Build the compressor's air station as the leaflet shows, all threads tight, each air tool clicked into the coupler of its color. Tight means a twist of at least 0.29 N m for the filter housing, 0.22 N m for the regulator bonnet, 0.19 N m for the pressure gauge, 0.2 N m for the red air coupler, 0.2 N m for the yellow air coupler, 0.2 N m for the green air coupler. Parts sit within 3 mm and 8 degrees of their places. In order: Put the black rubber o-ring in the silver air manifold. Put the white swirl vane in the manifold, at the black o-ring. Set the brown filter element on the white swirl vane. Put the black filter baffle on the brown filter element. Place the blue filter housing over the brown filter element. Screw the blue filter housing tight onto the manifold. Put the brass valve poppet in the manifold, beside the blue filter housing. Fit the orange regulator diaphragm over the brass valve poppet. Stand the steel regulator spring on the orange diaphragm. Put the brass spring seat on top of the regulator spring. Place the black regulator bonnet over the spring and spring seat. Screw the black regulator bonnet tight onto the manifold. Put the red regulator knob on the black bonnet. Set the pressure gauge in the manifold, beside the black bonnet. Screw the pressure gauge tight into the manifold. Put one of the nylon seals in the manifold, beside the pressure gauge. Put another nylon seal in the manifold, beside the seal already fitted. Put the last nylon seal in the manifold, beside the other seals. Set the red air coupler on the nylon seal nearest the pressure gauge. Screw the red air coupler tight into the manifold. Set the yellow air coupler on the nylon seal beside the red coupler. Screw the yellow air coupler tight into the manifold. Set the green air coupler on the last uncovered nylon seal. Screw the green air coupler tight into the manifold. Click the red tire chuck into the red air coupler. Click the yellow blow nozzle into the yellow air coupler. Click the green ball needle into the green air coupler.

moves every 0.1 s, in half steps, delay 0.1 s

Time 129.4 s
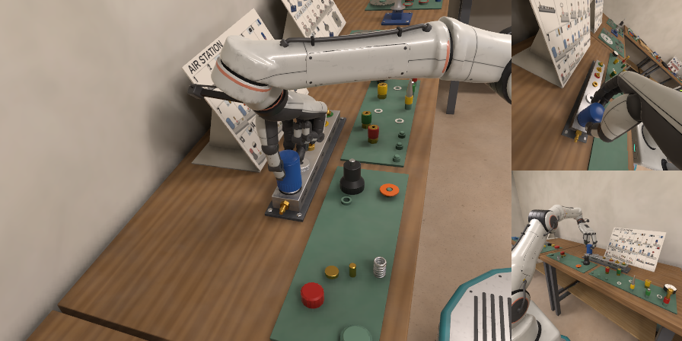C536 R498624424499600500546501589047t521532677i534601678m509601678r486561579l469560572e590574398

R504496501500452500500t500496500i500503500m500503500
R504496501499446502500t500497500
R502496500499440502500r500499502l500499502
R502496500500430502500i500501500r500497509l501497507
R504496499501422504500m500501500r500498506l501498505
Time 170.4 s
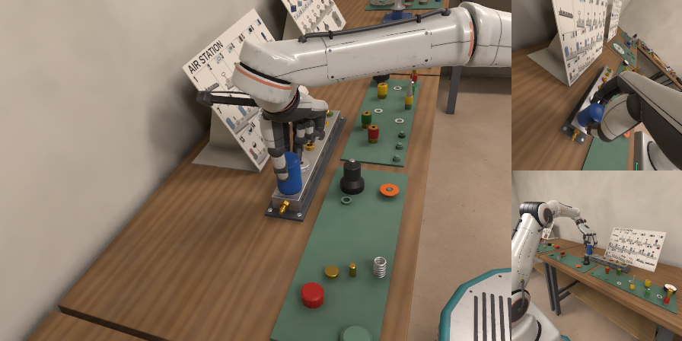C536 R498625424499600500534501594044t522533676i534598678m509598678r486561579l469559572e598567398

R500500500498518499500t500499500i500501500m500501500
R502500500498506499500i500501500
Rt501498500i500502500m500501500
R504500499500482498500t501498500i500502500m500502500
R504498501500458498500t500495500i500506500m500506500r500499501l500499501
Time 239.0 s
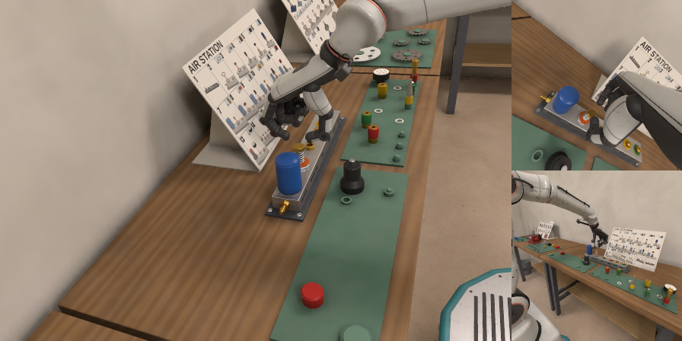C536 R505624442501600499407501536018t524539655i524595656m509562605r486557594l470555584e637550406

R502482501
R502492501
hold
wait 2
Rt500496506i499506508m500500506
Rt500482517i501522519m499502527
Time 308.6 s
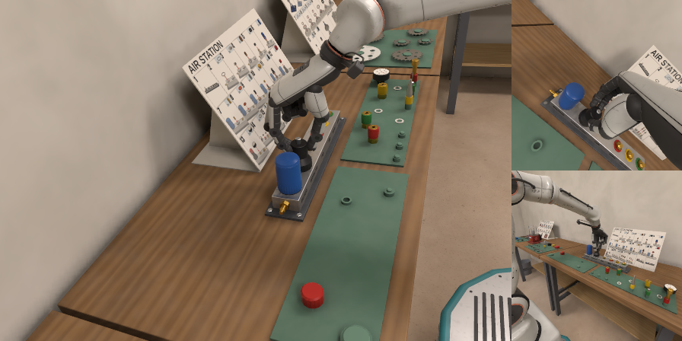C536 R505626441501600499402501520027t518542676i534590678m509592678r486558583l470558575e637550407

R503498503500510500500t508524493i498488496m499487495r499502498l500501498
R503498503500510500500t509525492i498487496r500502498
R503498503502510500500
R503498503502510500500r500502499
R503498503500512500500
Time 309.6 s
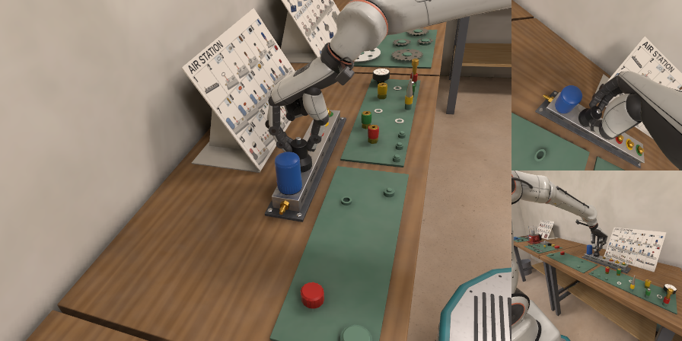C536 R505626441501600499407501536025t516543675i535589678m509591678r486561579l469559572e638550406

R503498503500512500500t515525492
R503498503500512498500
R502498501500510498500
R502498501500508500500t516525492i496487496
hold
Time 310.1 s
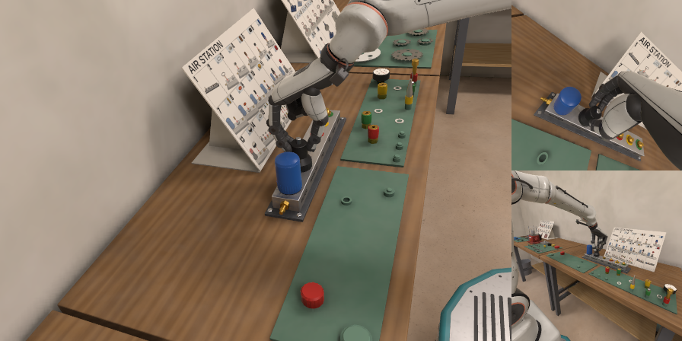C536 R505626441501600499410501543025t516544675i535589678m509591677r486561579l469559572e638550406

Rt518525492m499487495
hold
Rt510514497i497492498m500493498
Rt501501500i500499500m501500500
Rt500499500i500501500m501501500
R502498501t500499500i500501500m500502500
Rt500498500i500502500m500502500
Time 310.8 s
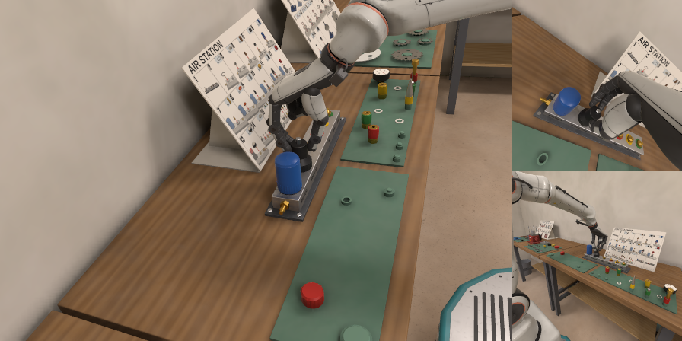C536 R505626441501600499410501544028t515542676i536591678m509592678r486561579l469559572e638550406

Rt500498500i500502500m500503500
Rt503494500i499507499m500505500r500499502l500499502
Rt504495500r500499505l500499505
Rt504496501i498504500r500498505l500498504
Rt503498501r500497509l501498507
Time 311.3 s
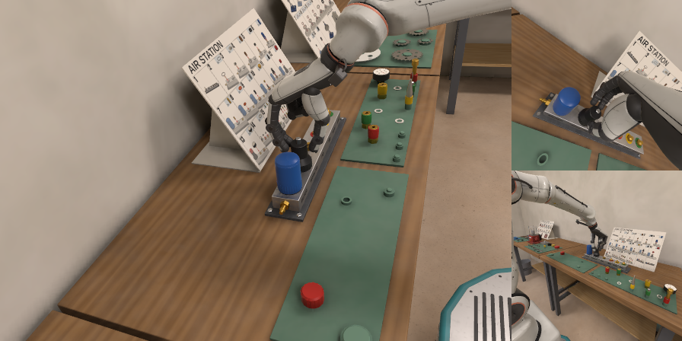C536 R505626441501600499410501545041t518536676i535598677m509598678r486560583l469558576e638550406

Rr500498507
Rr500501505l500500504
Rr500500503l500500502
Rl501500502
R502494500r500499502
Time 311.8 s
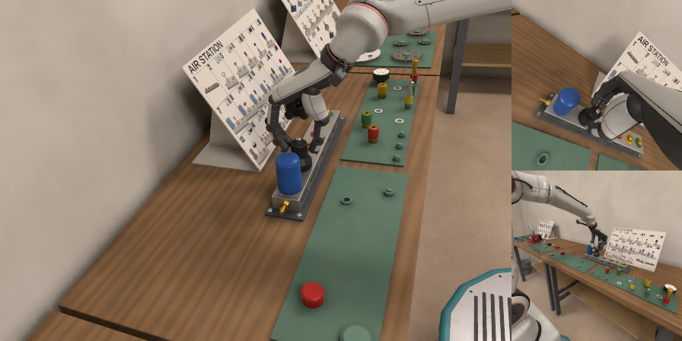C536 R505626441501600499410501545042t521534677i534598678m509598678r486558592l469556582e638550406

R502486500l501499502
R502474501
R502464501
R502460500
R502464500
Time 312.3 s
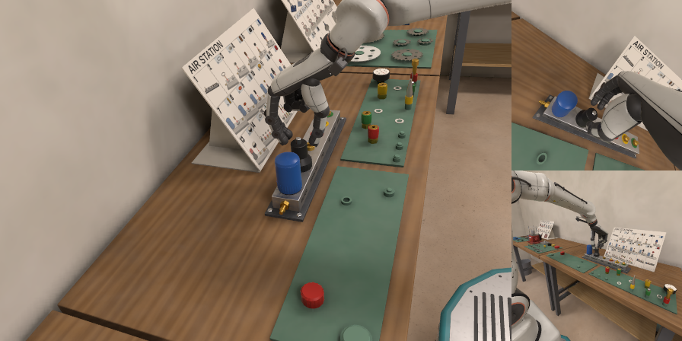C536 R505620441500600499410501545042t521534677i534598678m509598678r486557593l470555585e638550406

R502474500
hold
hold
hold
hold
R502484500t501495500i500505500m500505500
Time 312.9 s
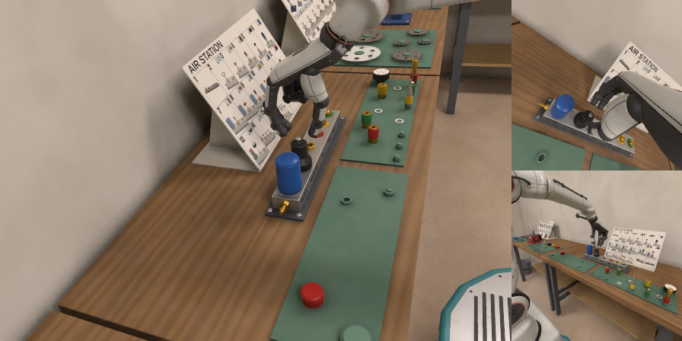C536 R505616441501600499410501545042t521534677i534598678m509598678r486557593l470555585e638550406

R501468496
R501456479
R502458458500498500500t500499500
R501478438
R500504422502498500500
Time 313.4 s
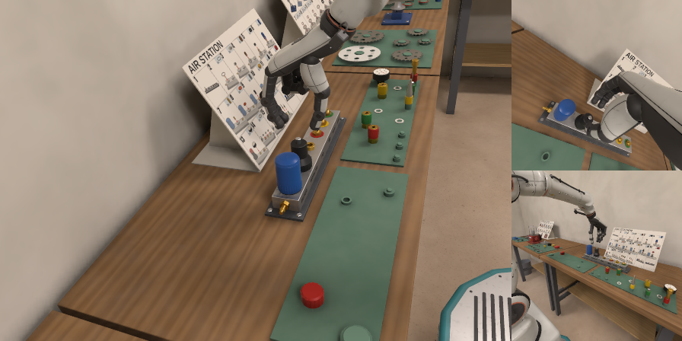C536 R505608437500600499410501544052t521530677i534603678m509603678r486557593l470555585e639549405

R499520410500496498500
R499524402
R500528399500496500500
R498526400500496500500
R498526398498496500500
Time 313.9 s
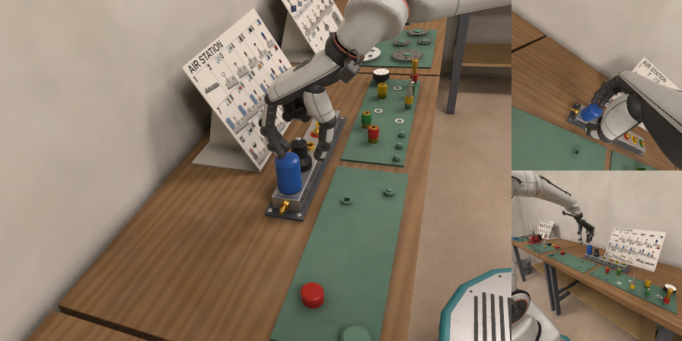C536 R505613412501600500409501542052t521530677i534603678m509603678r486557593l470555585e641549402

R500526397
R500528399498496500500
R499526402
R499526402498496499500
R499524403498496499500
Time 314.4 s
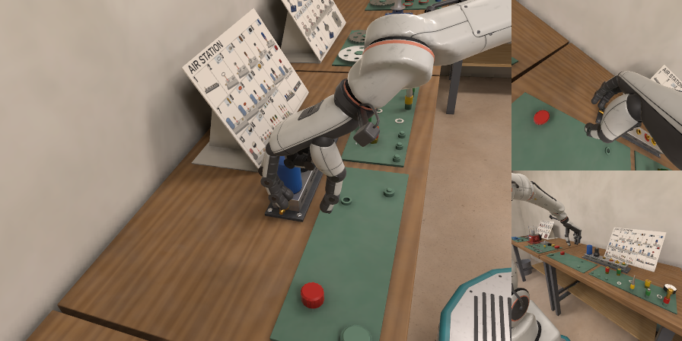C536 R504620384500600500408500540052t521530677i534603678m509603678r486557593l470555585e638550399

R500524407498496500500
R499524420
R501536438498498500500
R502548456
R501546479498498500500
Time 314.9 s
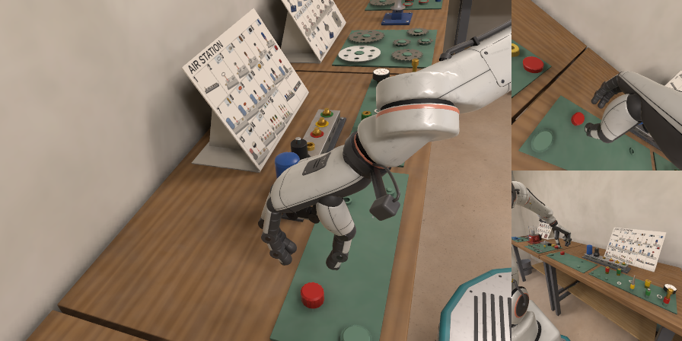C536 R503628361501600501407501537052t521530677i534603678m509603678r486557593l470555585e632551393

R501534496
R503516503
hold
hold
hold
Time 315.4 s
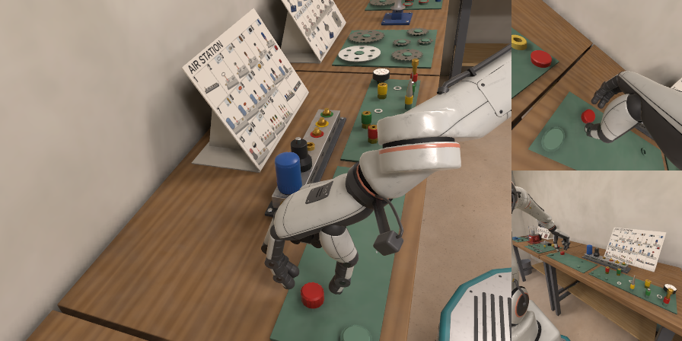C536 R503636358501600500407501536052t521530677i534603678m509603678r486557593l470555585e630552392

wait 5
R500508502
R500518502
R502528501
R502530501
R500524502
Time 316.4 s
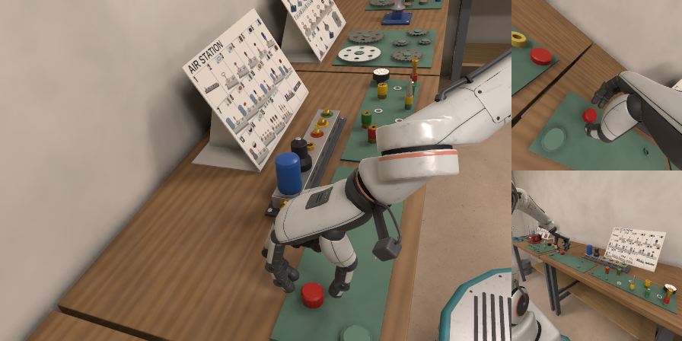C536 R503640358501600500407501536052t521530677i534603678m509603678r486557593l470555585e629552392

R500514502
hold
hold
hold
hold
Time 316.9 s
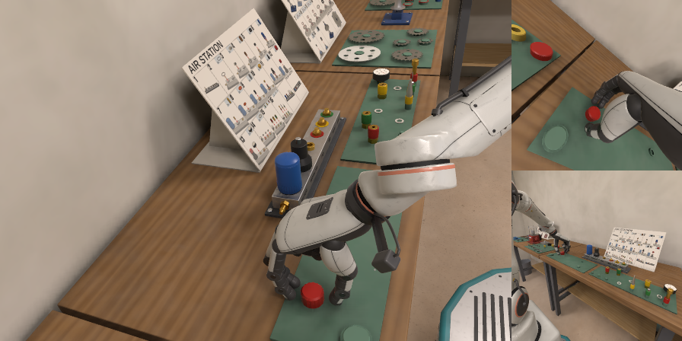C536 R503644358501600500407501536052t521530677i534603678m509603678r486557593l470555585e628552391

R502498500
Rt500504500i500497500m500498500
R502498500t500506500i500495500m500495500
hold
Rt500505500i500495500m500495500
Rt500504500i500495500m500495500
Rt500504500i500495500
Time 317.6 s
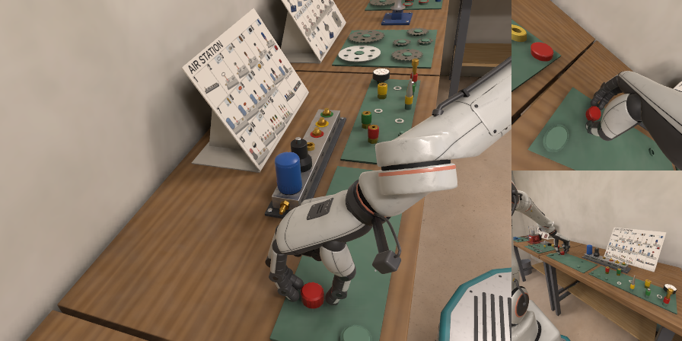C536 R503644358501600500407501536039t522537677i534596678m509597678r486557593l470555585e628552391

Rt500504500i500495500m500495500
Rt500505500i500495500m500495500
Rt499500500i500499500m500495500
Rt500506498i500498499m500499499
Rt501517495i499493498m500495497r500500497l500501497
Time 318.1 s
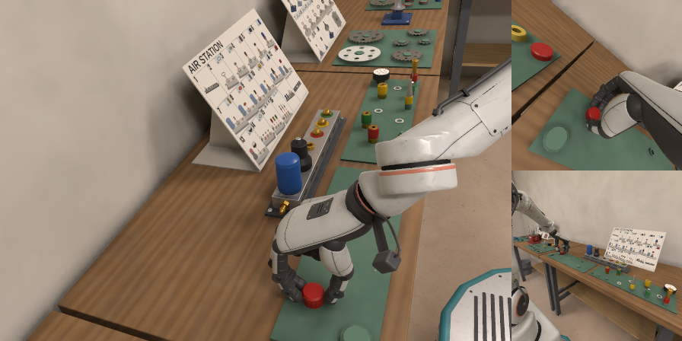C536 R503644358501600500407501536031t521539677i534591678m509591678r486557593l470555585e628552391

Rt502521494i499491497m500493496r500500496l501500496
Rt501518495r500500496l501501496
Ri498490497m500491497r500500496l501501496
Rt501518495r500500496
Rt502519495r500501496l500501497
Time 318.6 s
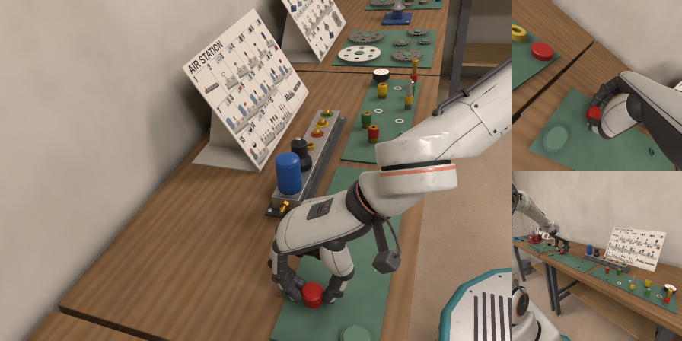C536 R503644358501600500407501536028t521542676i534591678m509592677r486557588l470557579e628552391

Rr499501496l500501497
Rt502520495r499501496l500501497
Ri499490497r500501496l500501497
Rt502521494i499489497m499490496r500501497l500501497
R500496502i498489497r500502498
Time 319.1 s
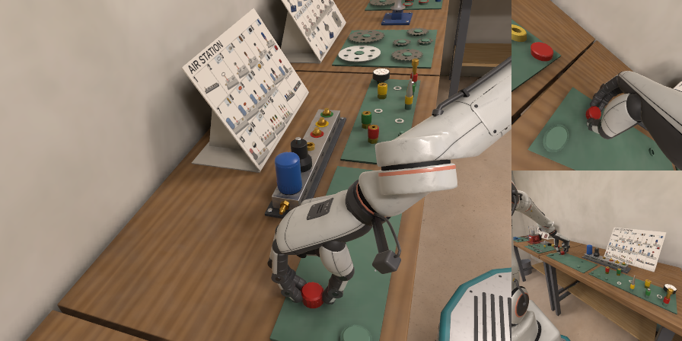C536 R503644358501600500407501536028t522542676i534591678m509592677r486559582l469559574e628552391

R500488502t502522493r499502498
R502478500
R502470500t502523493i498488496m500489496r499501499
R502470500r500501499
R502480501500500498500
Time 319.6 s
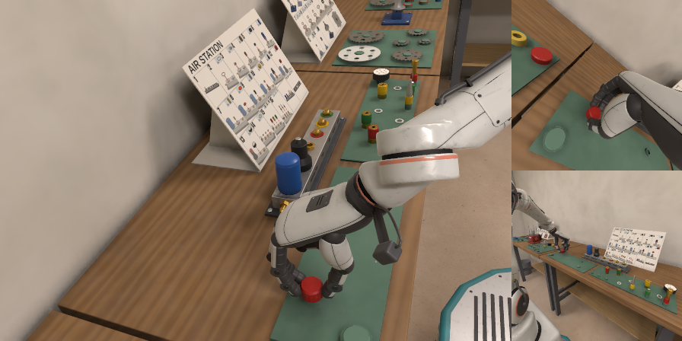C536 R503639358501600500407501536028t522542676i534591678m508591677r485560580l469559573e629552392

hold
Rt502524493i498487497
hold
R500496502t502525492i498486496m500488495
R500484502m500488496
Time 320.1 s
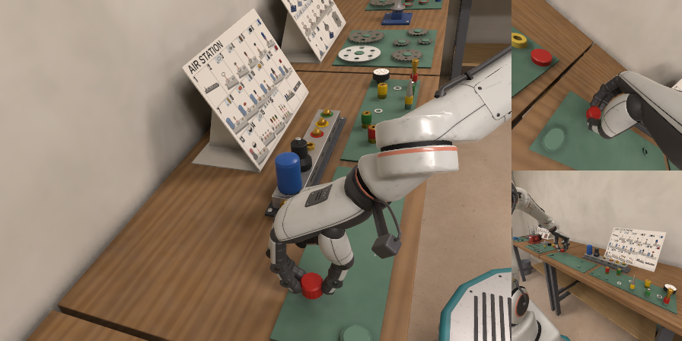C536 R503638358502600500407502536028t522542676i534591678m508592677r486561579l469559572e629552392

R502468508
R502454524
R503448545
R502454567
R502464584
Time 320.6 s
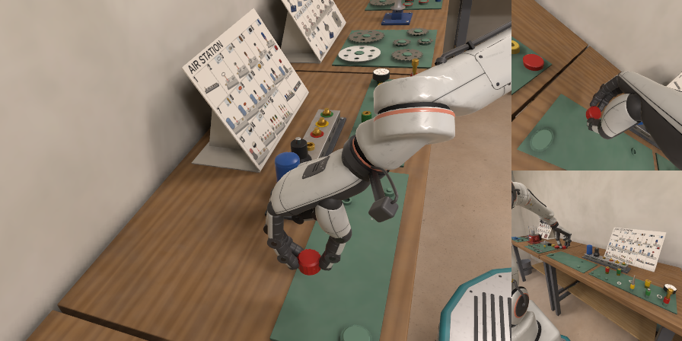C536 R503628365501600500407501536027t522542676i534591678m509591677r486561579l469559572e632551394

R502468594
R504466602
R506466599
R504466602
R504464602
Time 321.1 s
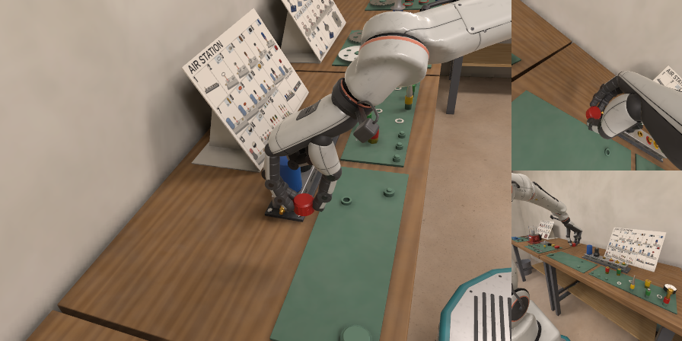C536 R504619391502600499407502536027t522542676i534591678m509591677r486561579l469559572e639549399

R506466601
R507466603
R504468602
R504468602502500501500
R505470598
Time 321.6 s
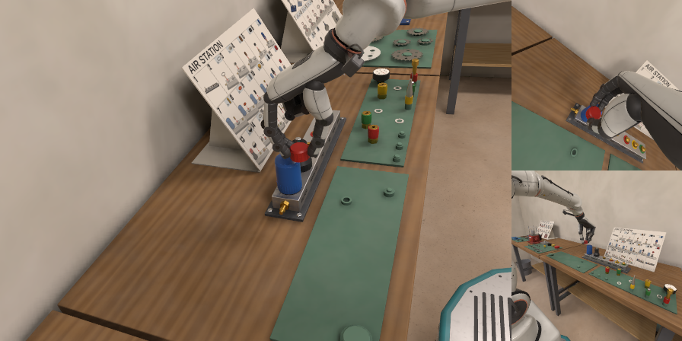C536 R505611418502600499407502536027t522542676i534591678m509591677r486561579l469559572e641549403

R504472594
R504482583
R502512561
R502538543
R503548522
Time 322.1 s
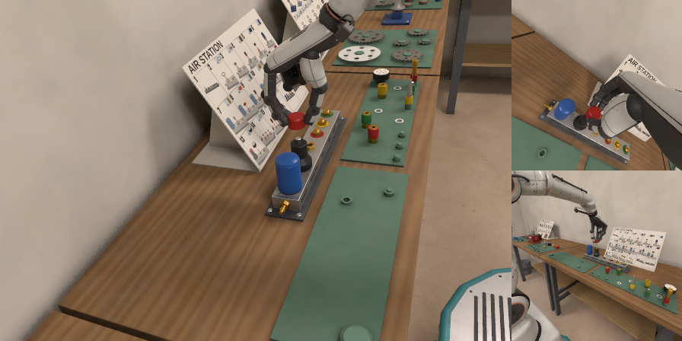C536 R505609439501600499407501536027t522542676i534591678m509591677r486561579l469559572e638550406

R502538508
R502518500
hold
hold
R502498500
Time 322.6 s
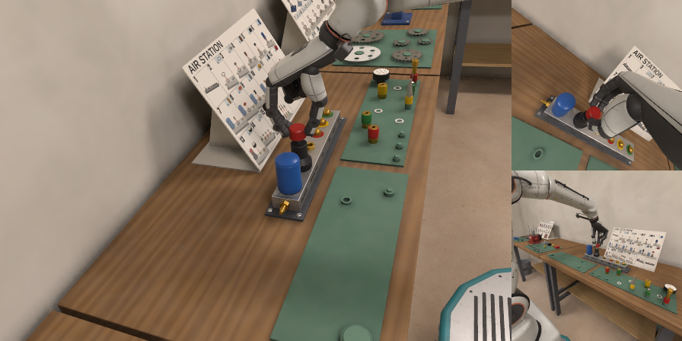C536 R505616441501600500407501536027t522542676i534591678m509591677r486561579l469559572e638550406

hold
hold
R502498500
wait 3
R502502500
R502506500
R502510500
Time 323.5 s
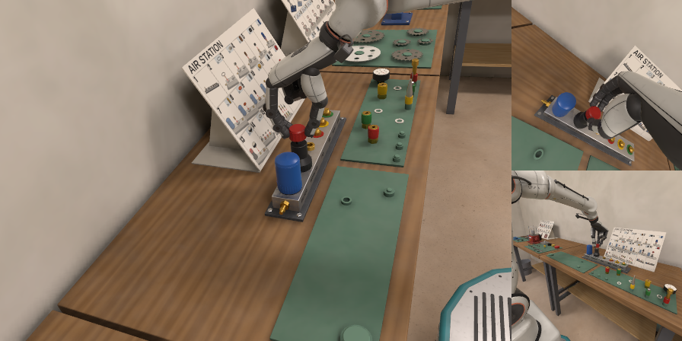C536 R505616441501600500407501536027t522542676i534591678m509591677r486561579l469559572e638550406

R502510500
hold
hold
hold
R502504501
R502508501
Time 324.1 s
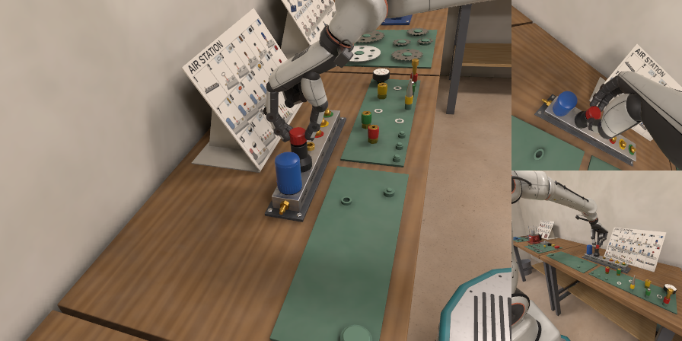C536 R505618441501600500407501536027t521542676i534591678m509591677r486561579l469559572e638550406

R502510500
R502510500
hold
hold
R502500500
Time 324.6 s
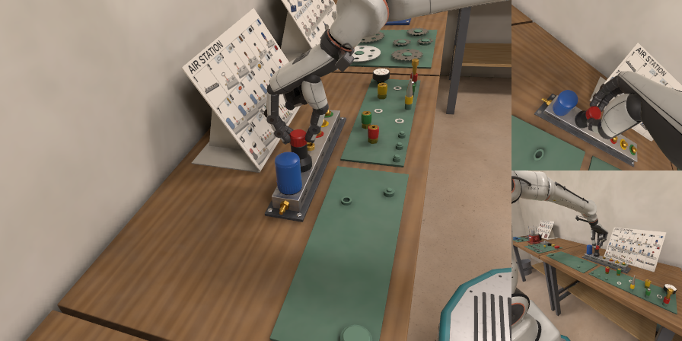C536 R505619441500600500407500536027t521542676i534590678m509591677r486561579l469559572e638549406

R502492500
R502492500
R502492500
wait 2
Rt501513497i499493498m500494498
Rt500501500i500500501m500499500
Rt500499500i500501500m500501500
Rt500499500i500501500m500502500
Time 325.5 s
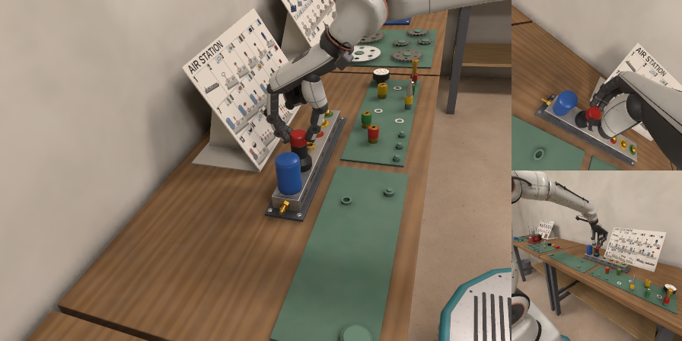C536 R505619441501600500407501536029t521541677i534591678m509592678r486561579l469559572e638550406

Rt500499499i500502499m500502499
Rt500498499i500503499m500502499
Rt500493500i500506500m500506500r500498505l501498504
Rt500494500l500498504
Rt500496501r500496506l501496505
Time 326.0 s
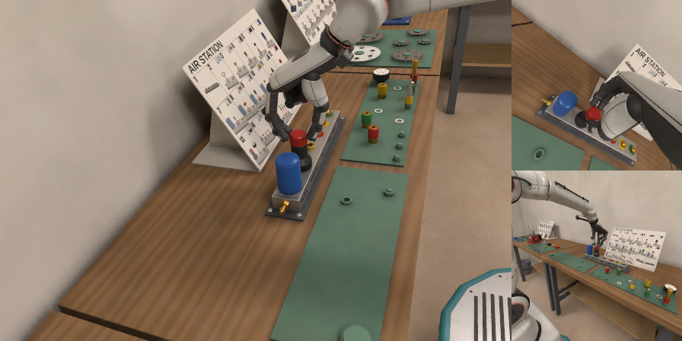C536 R505618441501600500407501536038t521537676i534596677m509596677r486560581l469559573e638550406

Rr500498507l501498506
Ri500501500r500499506l501499505
Rr500501505l500501504
Rr500500503l501500503
Rr500500503
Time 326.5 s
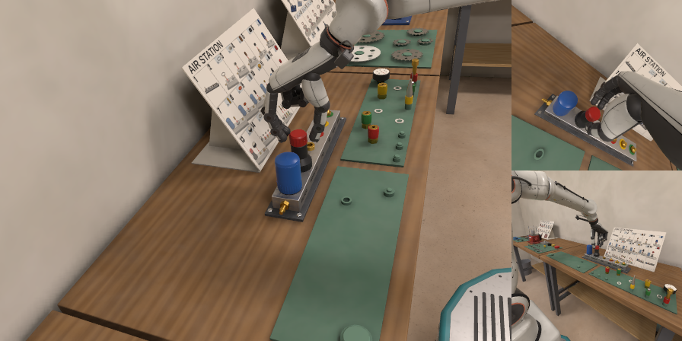C536 R505619441501600500407501536045t521533677i534599678m509600678r486557591l469555582e638550406

R500492502l501500502
R500482500
R502474500
R504470501
R502474501
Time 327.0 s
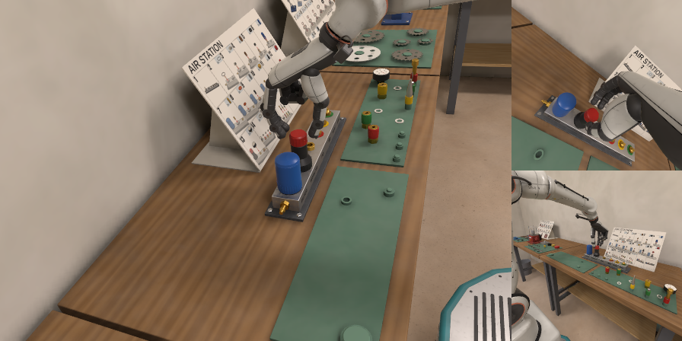C536 R505616441501600500407501536045t521533677i534599678m509600678r486557594l470555585e638550406

R502486501498500500500
hold
hold
hold
R509500512t500495500i500505500m500505500
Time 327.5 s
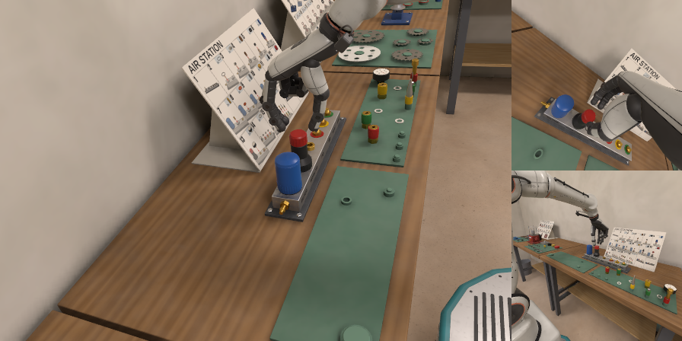C536 R505612441501600499407501536045t521533677i534599678m509600678r486557594l470555585e638550406

R522504530t500491500i500510500m500509500
R535506549
R545508567500498500500
R553510582
R559514591500498500500
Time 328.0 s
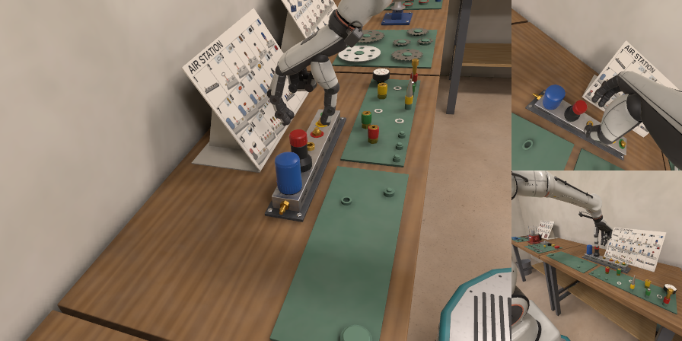C536 R512614451501600499406501535063t521525677i534609678m509609678r486557594l470555585e641549406

R560516595
R560516595502498500500
R560514596
R562514594
R560514593500498498500
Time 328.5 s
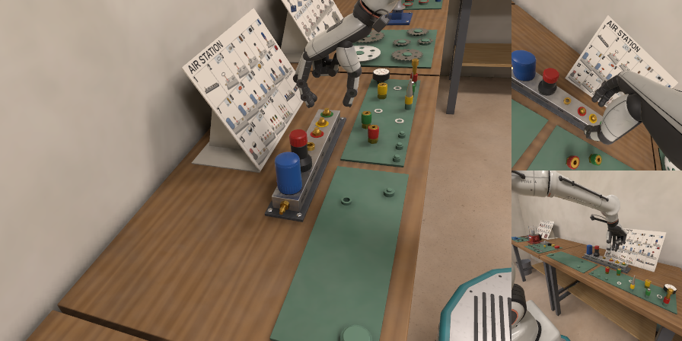C536 R527618477500600499406500533064t521524677i534609678m509609678r486557594l470555585e644549408

R560514595
R560512595502498500500
R560510593
R560512593
R560514593501498498500
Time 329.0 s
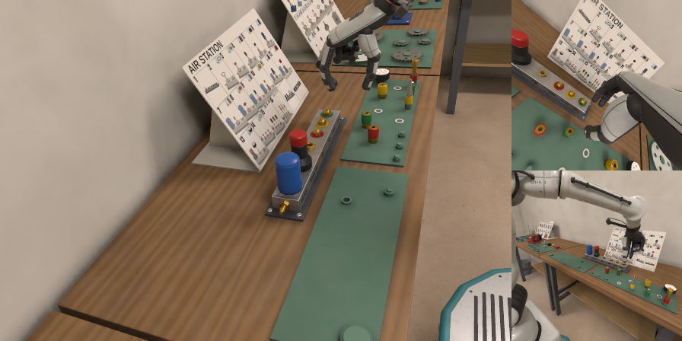C536 R543622502500600499405500532064t521524677i534609678m509609678r486557594l470555585e641550416

R560514593
R560514593
R561514592500498500500
R559516589
R559516591
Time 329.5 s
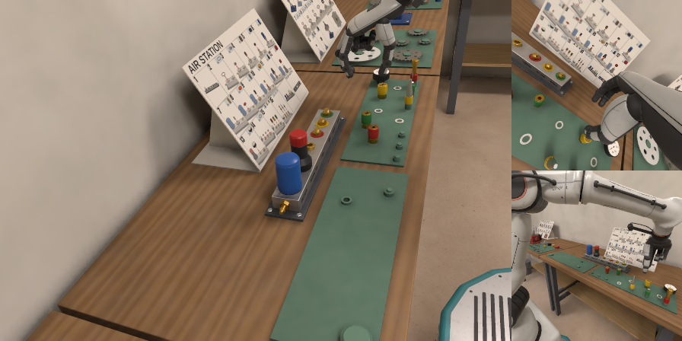C536 R559626527500600499404501530064t521524677i534609678m509609678r486557594l470555585e638554430

R555514583502500500500
R548510573502498500500
R539510558
R525516537
R512522518
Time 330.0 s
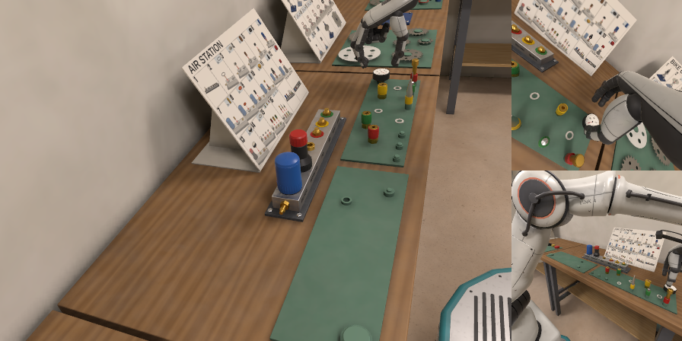C536 R573630549500600499404500528064t521524677i534609678m509609678r486557594l470555585e638562447

R505514503
hold
R501496498
hold
R500498498
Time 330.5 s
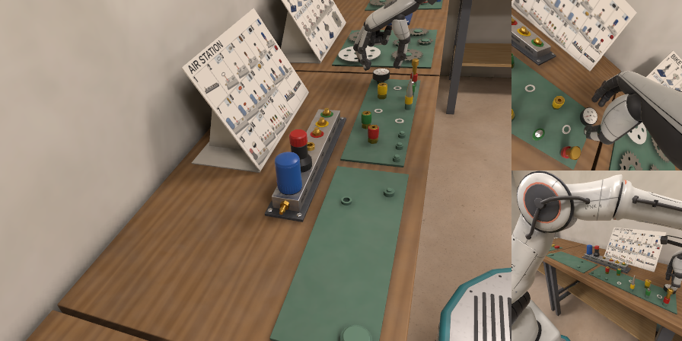C536 R575633551500600499404500528064t521524677i534609678m509609678r486557594l470555585e639563449

hold
hold
R499498496
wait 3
R501506498
R502518500
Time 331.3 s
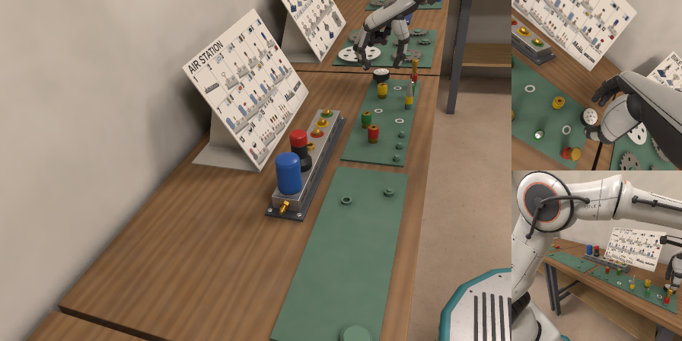C536 R574633551500600499404500528064t521524677i534609678m509609678r486557594l470555585e638563448

R502526500
R500526500
R500520500502500500500
R502514500
R501506498
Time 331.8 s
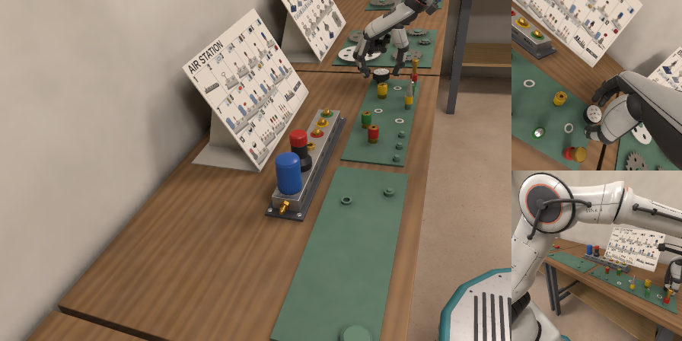C536 R575640552501600500404501528064t521524677i534609678m509609678r486557594l470555585e638563449

R501500498500500500500
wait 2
Rt501506500i500497500m500497500
Rt501508500i500495500m500495500
Ri500495500m500495500
Rt500505500i500495500m500495500
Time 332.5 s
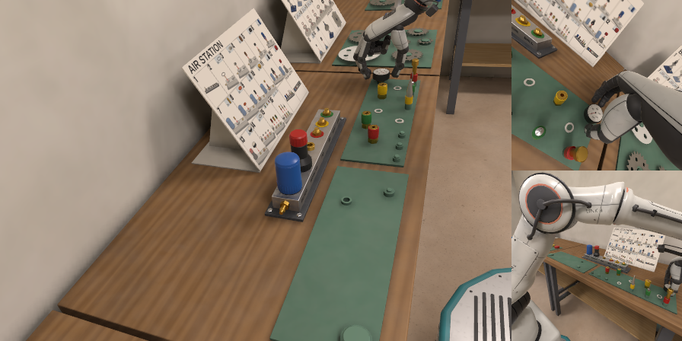C536 R575640552501600500404501528056t521529677i534607678m509606678r486557594l470555585e638563449

Rt500504500i500495500m500495500
Rt500504500i500495500m500495500
Rt500499500i500495500m500495500
Ri500499500m501500500
Rt500511497i499496499m500496498r500500498l500500498
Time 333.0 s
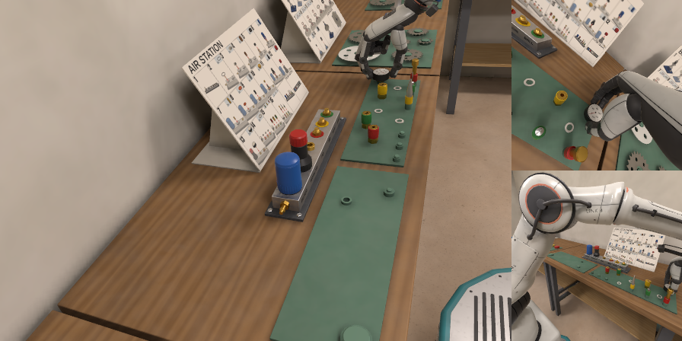C536 R575640552501600500404501528045t522533677i534600678m509599678r486557594l470555585e638563449

Rt501523494i499493498m500493497r500500496l500500496
Rt502530492i498488497m499488496r500500496l501500496
Rt502527493i498487497r500500496l501501496
Rm500487496r500500496l501501496
Rm500487496r500501496
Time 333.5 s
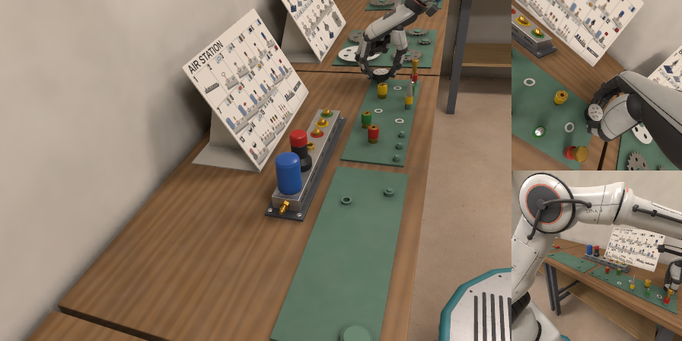C536 R575640551501600500404501528041t522537676i534599678m508599677r486557589l470556580e638563449

Rr500501496l500501497
Rr500501496l500501497
hold
Rr499501496l500501497
R500494498
